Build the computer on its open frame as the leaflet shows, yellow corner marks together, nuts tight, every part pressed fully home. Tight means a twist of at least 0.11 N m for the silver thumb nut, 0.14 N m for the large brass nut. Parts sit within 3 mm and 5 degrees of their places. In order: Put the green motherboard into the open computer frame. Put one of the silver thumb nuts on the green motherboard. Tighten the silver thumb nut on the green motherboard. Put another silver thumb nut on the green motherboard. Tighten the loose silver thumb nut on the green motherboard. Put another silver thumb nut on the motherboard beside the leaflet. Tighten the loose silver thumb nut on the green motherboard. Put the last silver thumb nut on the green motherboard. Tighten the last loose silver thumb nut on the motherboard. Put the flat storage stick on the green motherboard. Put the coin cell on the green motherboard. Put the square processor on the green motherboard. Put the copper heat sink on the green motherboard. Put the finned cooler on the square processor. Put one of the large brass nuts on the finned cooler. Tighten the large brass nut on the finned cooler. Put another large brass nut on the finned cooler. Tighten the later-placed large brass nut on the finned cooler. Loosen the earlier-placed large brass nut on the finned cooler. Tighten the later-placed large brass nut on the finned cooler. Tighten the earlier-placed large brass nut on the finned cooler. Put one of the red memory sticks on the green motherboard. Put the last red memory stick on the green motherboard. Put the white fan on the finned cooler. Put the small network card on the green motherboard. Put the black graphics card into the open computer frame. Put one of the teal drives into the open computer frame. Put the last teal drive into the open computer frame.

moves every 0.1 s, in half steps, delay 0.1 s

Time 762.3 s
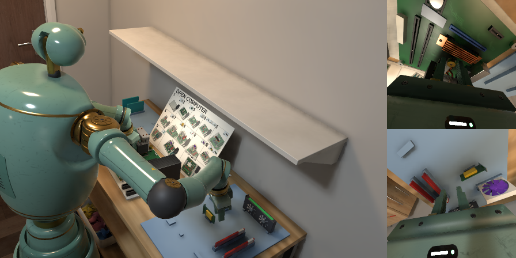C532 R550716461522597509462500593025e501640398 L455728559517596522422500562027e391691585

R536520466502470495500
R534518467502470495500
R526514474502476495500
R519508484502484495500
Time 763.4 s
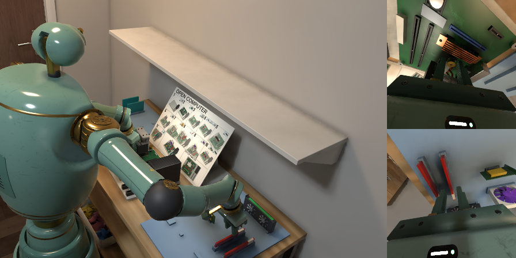C532 R559722452524595518439501579025e500640397 L455728559517596522422500562027e391691585

R498500501
hold
hold
hold
L500500500
L500500500500500500473
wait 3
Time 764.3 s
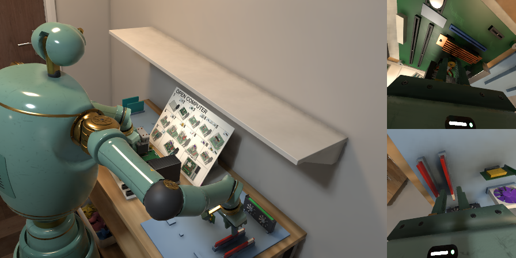C532 R559722452524595518439501579025e500640397 L455728559517596522422500562018e391691585

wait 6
L500500500500506500500
L500500500500514500500
L500500500500524500500e484506498
Re499504498 L500500500500528500500
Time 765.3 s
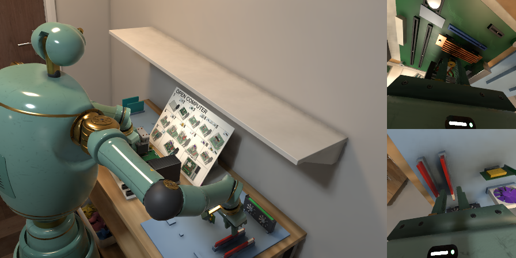C532 R559722452524595518439501579025e500640397 L456728559518596521425500566018e390691585

L499500498500524500500
L499500498500518500500
L499500498500510500500
hold
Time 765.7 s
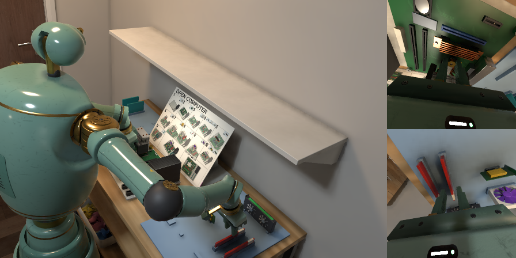C532 R559722452524595517439501579025e500641397 L456728559522596518438500578018e387692586

hold
L499500498500508500500
L497500499500516500500
L498500501498524501500
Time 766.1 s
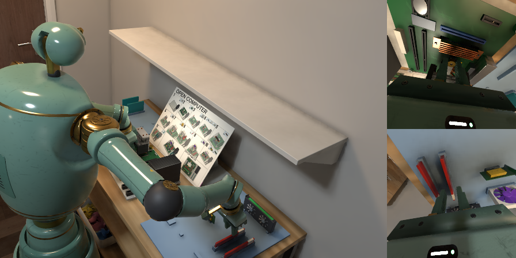C532 R559722452524595518439501579025e500641397 L456728559523596517440499580018e387692586

L498500501498528501500
L497500499500524500500
L497500499500518500500
L497500499500510500500
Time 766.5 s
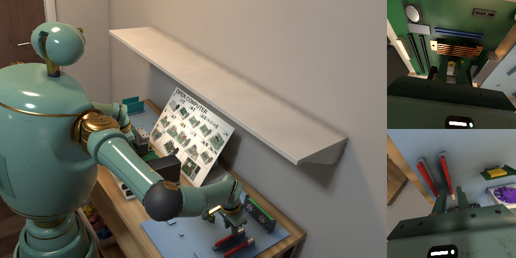C532 R559722452524595518439501579025e499641397 L457728560525596512456500590018e385692588

hold
hold
L497500499501508502500
L497500499501516502500
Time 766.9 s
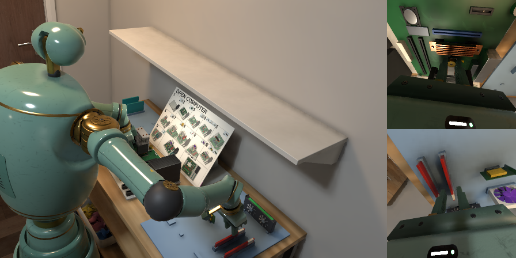C532 R559722452524595518439501579025e500641397 L457728560526596511460500591018e384692588

L497500499500524500500
L497500499500528500500
L497500499500526500500
L497500499499520503500
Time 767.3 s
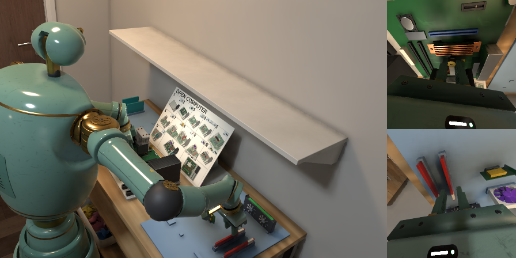C532 R559722452524595518439501579025e500641397 L458728560528596507475500597018e382691589

hold
hold
L497500499500502500500
hold
hold
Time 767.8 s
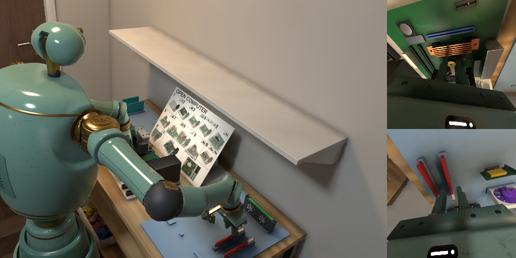C532 R559722452524595518439501579025e500641397 L458728560528596505483500599018e382691590

L497500499500500500515
L497500499500500500506
hold
hold
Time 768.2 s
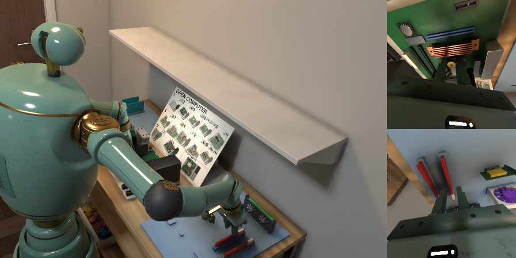C532 R559722452524595518439501579025e500641397 L458729560528596505483500599024e382691590

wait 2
L500498500
L500498500500492500500
L500498500500484500500
L500498500500478500500e506504489
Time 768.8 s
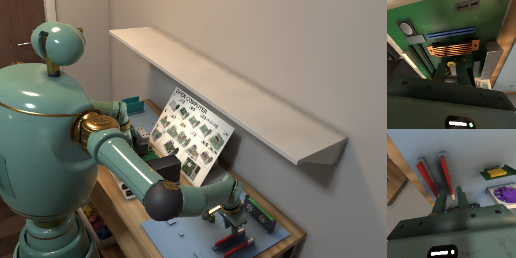C532 R559722452524595518439501579025e500641397 L457728560527596506479500598024e382691590

L500500500500470500500
L500500500500466500500
L498500501500466500500
L498498501502468499500
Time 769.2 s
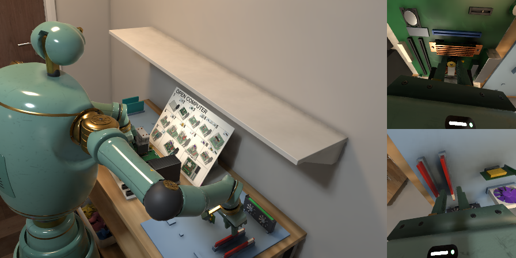C532 R559722452524595518439501579025e500640397 L457728560525596512458500591024e384692588

L500498500502468499500
L499500498500466500500
L499500498500466500500
L500498500500468500500
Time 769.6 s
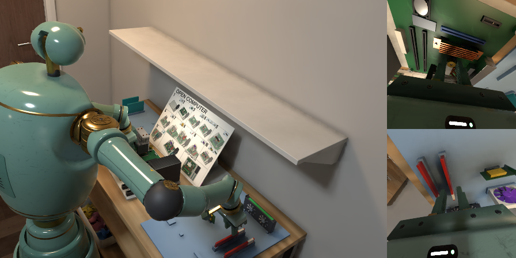C532 R559722452524595518439501579025e500640397 L456728559522596518436500577024e387691586

L500498500500470500500
L498500501500474500500e513502490
L498500501500480500500
hold
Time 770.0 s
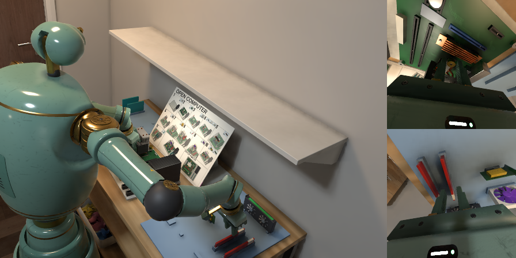C532 R559722452524595517439501579025e500641397 L455728559517596522421500561024e390691585

hold
hold
L499500498500500500476
hold
hold
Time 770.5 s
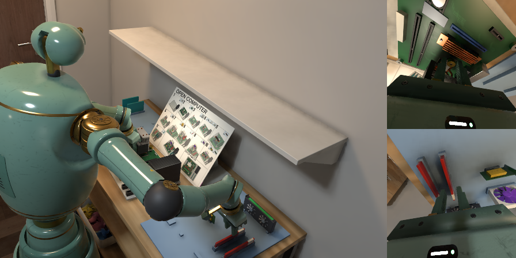C532 R559722452524595518439501579025e500641397 L455728559517596523420500560020e391691584

hold
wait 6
L500500500501506502500
L500500500501516502500
L498500501500526500500
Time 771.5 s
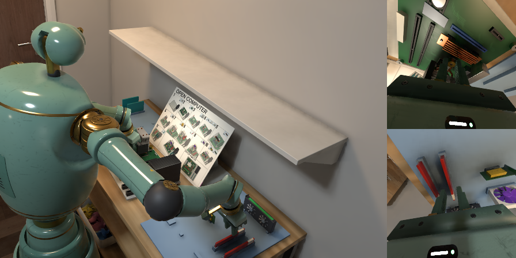C532 R559722452524595518439501579025e500641397 L455728559517596523420500561018e391691584

L498500501500530500500
L498500501500526500500
L498500501500520500500
hold
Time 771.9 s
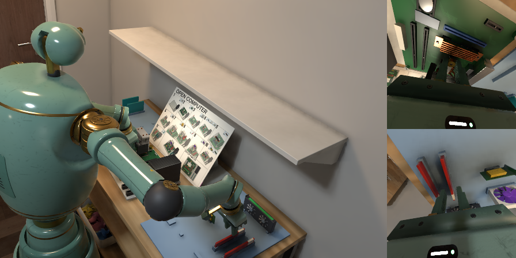C532 R559722452524595518439501579025e500641397 L456728559521596519434500575018e388692586

hold
hold
L500500500501510502500
L500500500501518502500
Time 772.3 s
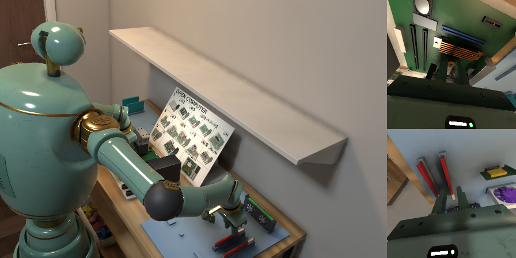C532 R559722452524595518439501579025e500641397 L456728559522596518437500577018e387692586

L500500500500524500500
L500500500500530500500
L500500500500526500500e488504503
L500498500500520500500
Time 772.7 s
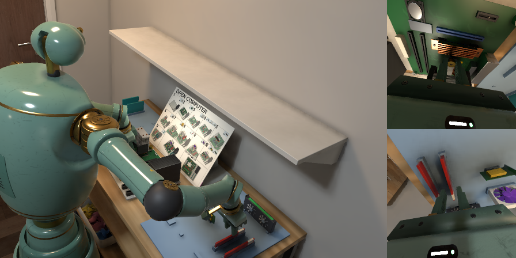C532 R559722452524595518439501579025e500641397 L456728560525596514451500587018e385691587

hold
L500498500500504500500
hold
hold
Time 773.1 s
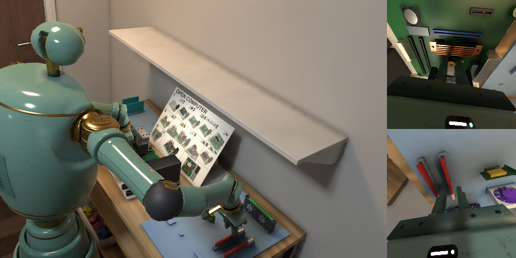C532 R559722452524595518439501579025e500641397 L457728560526596512459500591018e384692587

L500498500500508500500
L500498500500516500500
L500498500500524500500
L500498500500530500500
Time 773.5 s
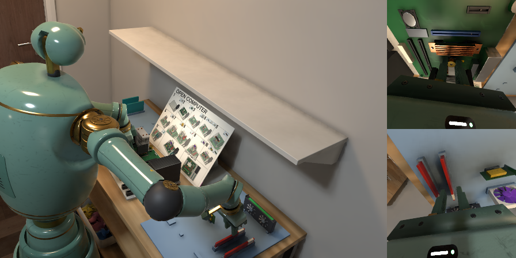C532 R559722452524595518439501579025e500641397 L457728560526596510466500594018e384692588

L500498500500528500500
L500498500500520500500
L500498500500512500500
hold
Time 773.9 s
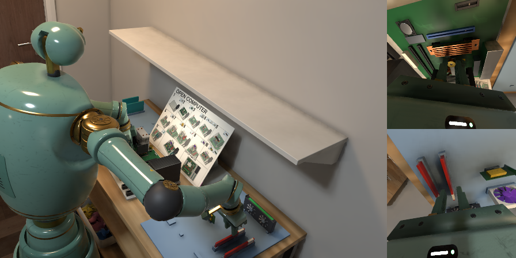C532 R559722452524595518439501579025e500641397 L458728560527596505482500598018e382691589

hold
L500498500500500500514
L500498500500500500506
hold
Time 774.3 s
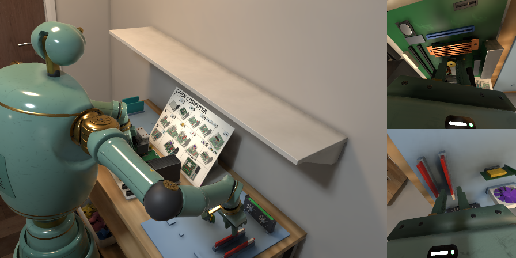C532 R559722452524595518439501579025e500641397 L458728560528596505483500599028e382691590

L500500500
hold
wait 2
L498500501500494500500
L498500501500486500500
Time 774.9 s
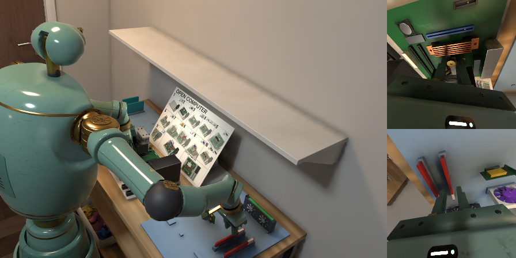C532 R559722452524595518439501579025e500641397 L458728560527596505483500598024e382691590

L499500498500476500500
L499500498500470500500e508506488
L500500500500468500500
L498500501500466500500
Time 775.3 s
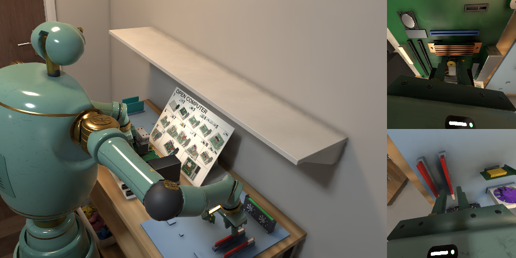C532 R559722452524595518439501579025e500640397 L457728560526596510464500593024e383691588

L498500501500466500500
L500498500500466500500
L499498498502466499500
L499498498502468499500
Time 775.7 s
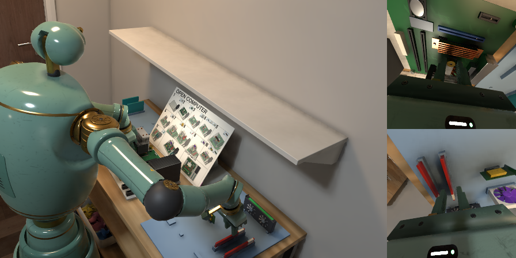C532 R559722452524595518439501579025e500640397 L456728560523596516441500581024e386692587

L500498500500468500500
L500498500500468500500e515500490
L498500501500474500500
L498500501500482500500
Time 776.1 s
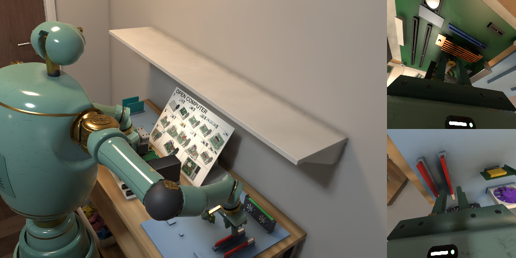C532 R559722452524595518439501579025e500640397 L456728559518596522424500565024e389691585

L500500500500490500500
hold
hold
L497498499500500500476
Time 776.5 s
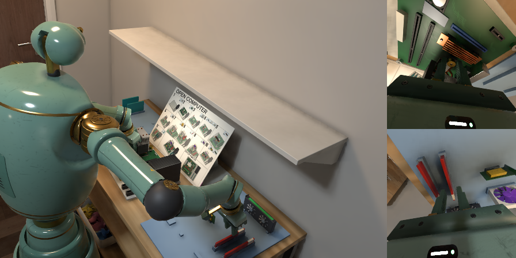C532 R559722452524595518439501579025e500640397 L455728559517596523420500559024e391691584

hold
hold
hold
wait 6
L498500501500508500500
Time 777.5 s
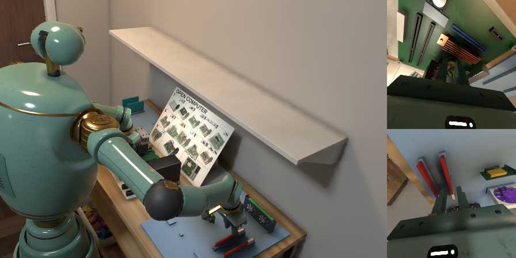C532 R559722452524595518439501579025e500640397 L455728559517596523419500559018e391691584

L498500501500516500500
L498500501500526500500
L500500500501530502500
L500500500501528502500
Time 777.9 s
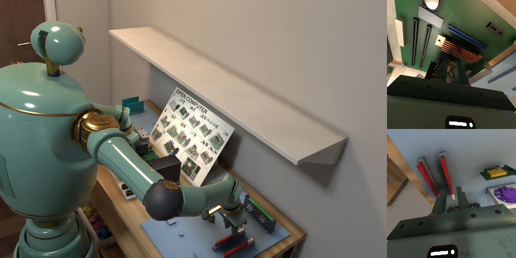C532 R559722452524595518439501579025e500640397 L456728559520596520428500570018e389691585

L498500501500522500500
hold
hold
hold
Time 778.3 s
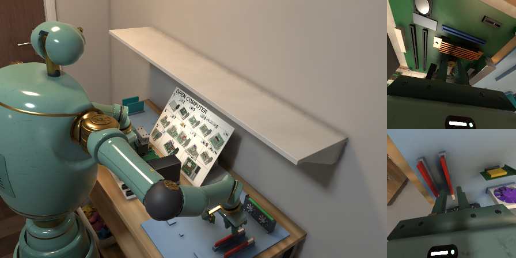C532 R559722452524595518439501579025e500640397 L456728559522596518437500577018e387692586

L498500501500510500500
L498500501500518500500
L499500498501524502500e490506502
L497500499501530502500
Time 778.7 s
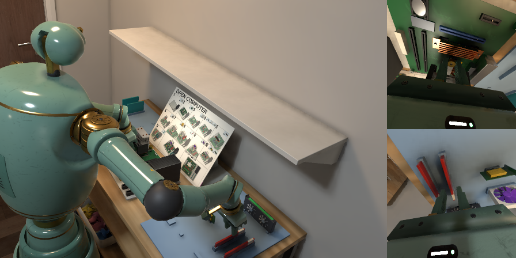C532 R559722452524595518439501579025e500640397 L456728559524596516443500582018e386692586

L497500499500528500500
L497500499500520500500
L498500501500512500500
hold
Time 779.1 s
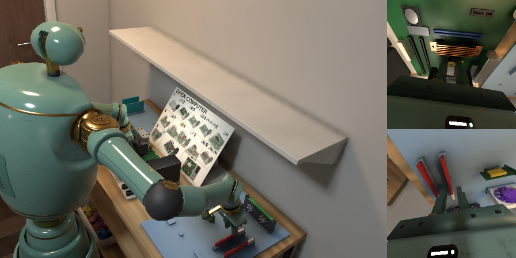C532 R559722452524595518439501579025e500640397 L457728560526596512458500591019e384692587

L500500500
hold
L500498500501502502500
L500498500501508502500
L500498500500516500500
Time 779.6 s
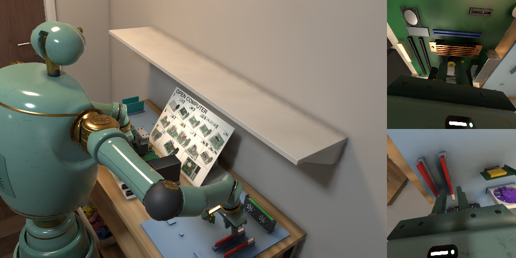C532 R559722452524595518439501579025e500640397 L457728560525596511460500592019e384692587

L500498500499524498500
L500498500500530500500
L500498500500526500500
L500498500500520500500
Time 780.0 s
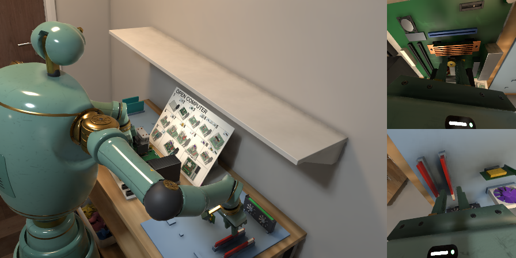C532 R559722452524595518439501579025e500640397 L458728560527596506477500597019e382691589

hold
hold
hold
L500498500500502500515
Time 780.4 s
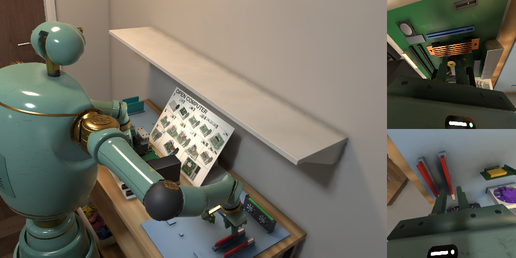C532 R559722452524595518439501579025e500640397 L458728560527596504483500599019e382691589

L500498500500502500505
hold
hold
hold
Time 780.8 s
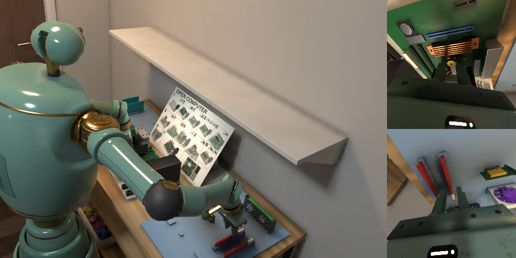C532 R559722452524595518439501579025e500640397 L458728560527596504484500599024e382691589

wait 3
L497500499500496500500
L497500499502488499500
L499500498502480499500
L500500500500472500500e509506490
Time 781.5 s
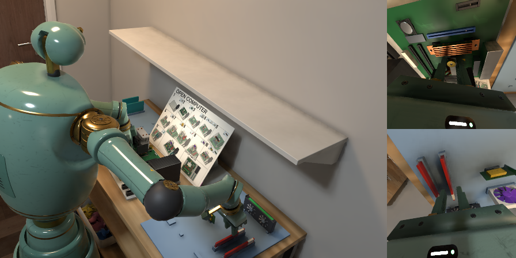C532 R559722452524595518439501579025e500640397 L457728560527596506478500598024e382691589

L501500502500466500500
L500498500500464500500
L500498500500466500500
L500500500500466500500
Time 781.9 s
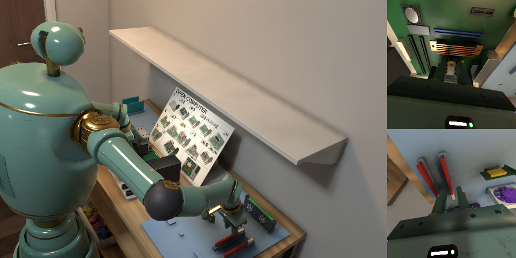C532 R559722452524595518439501579025e500640397 L457728560525596513454500589024e384692587

L499500498500466500500
L498500501500464500500
L498500501502464499500e515502488
L500498500502466499500
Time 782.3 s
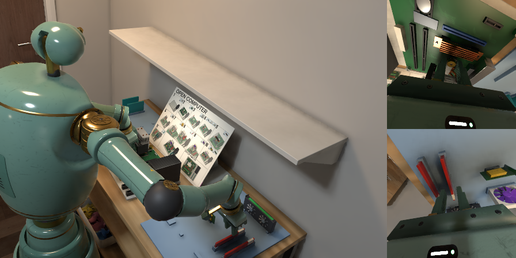C532 R559722452524595518439501579025e500640397 L456729559521596519432500573024e388691586

L500498500500470500500
L500500500500476500500
L499500498500486500500
hold
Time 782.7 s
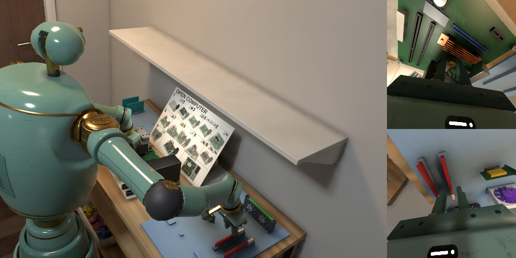C532 R559722452524595518439501579025e500640397 L455729559516596523418500558024e391691584

hold
L500500500500500500500
L500500500500500500476
hold
L499498498500500500500
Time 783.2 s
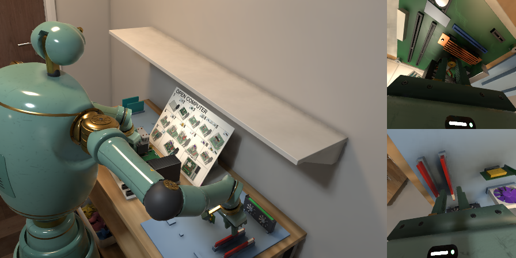C532 R559722452524595518439501579025e500640397 L455729559516596523418500557019e391691584

hold
hold
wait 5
L499498498500506500500
L501498497500512500500
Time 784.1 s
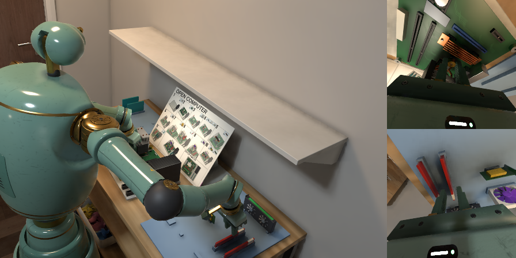C532 R559722452524595518439501579025e500640397 L455729559516596523418500557019e391691584

L501498497500518500500
L499498498500524500500
L500498500500522500500
L500498500500516500500
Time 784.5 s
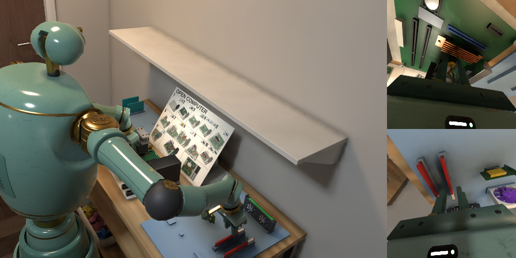C532 R559722452524595518439501579025e500640397 L455729559519596521427499569019e389691585

hold
hold
L502498499
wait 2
L502498499500506500500
